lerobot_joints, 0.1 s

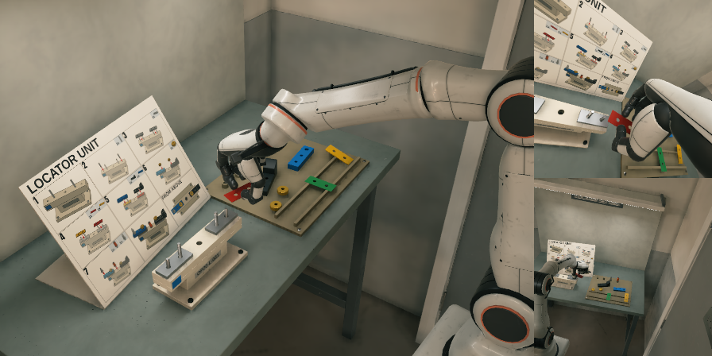R joints -5 4 112 -33 33 26, 651 28 129, 3 -2 -100, 98 -21 3, 10, tips 25 43 154, 26 87 156, 9 62 98, -14 58 87, -30 56 79. Torso joints 455. Camera -33 748 882, 52 -62 -58, -76 -65 0
{"j1.pos": -5.2, "j2.pos": 4.4, "j3.pos": 112.2, "j4.pos": -33.0, "j5.pos": 32.8, "j6.pos": 26.4, "grip.pos": 7, "thumb_x.pos": 24.6, "thumb_y.pos": 43.2, "thumb_z.pos": 153.9, "index_x.pos": 25.6, "index_y.pos": 86.5, "index_z.pos": 156.1, "middle_x.pos": 9.2, "middle_y.pos": 62.3, "middle_z.pos": 98.1, "ring_x.pos": -14.4, "ring_y.pos": 57.9, "ring_z.pos": 87.3, "little_x.pos": -30.1, "little_y.pos": 56.4, "little_z.pos": 79.2, "t1.pos": 455.0}

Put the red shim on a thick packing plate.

{"j1.pos": -5.8, "j2.pos": 5.4, "j3.pos": 110.6, "j4.pos": -20.8, "j5.pos": 31.0, "j6.pos": 10.2, "grip.pos": 0, "thumb_x.pos": 24.4, "thumb_y.pos": 45.7, "thumb_z.pos": 152.9, "index_x.pos": 26.0, "index_y.pos": 83.2, "index_z.pos": 154.8, "middle_x.pos": 9.2, "middle_y.pos": 62.4, "middle_z.pos": 97.6, "ring_x.pos": -14.2, "ring_y.pos": 58.2, "ring_z.pos": 86.9, "little_x.pos": -29.4, "little_y.pos": 56.3, "little_z.pos": 79.4, "t1.pos": 455.0}
